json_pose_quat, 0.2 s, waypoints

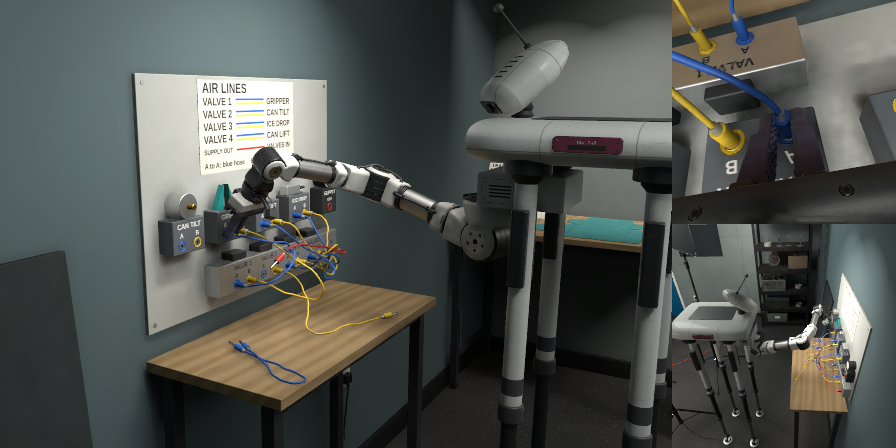R 829 278 1142, 56 -1 -83, 0 100 -1, 14. Base. Camera -270 1587 1491, 50 -84 -19, -86 -51 0
{"arm": {"position": [0.829, 0.278, 1.142], "rotation": [0.291, -0.002, 0.957, -0.004], "gripper": 0.014}, "base": [0.000, 0.000, 0.000]}

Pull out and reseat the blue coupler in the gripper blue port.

{"arm": {"position": [0.821, 0.278, 1.143], "rotation": [0.291, -0.001, 0.957, -0.003], "gripper": 0.000}}
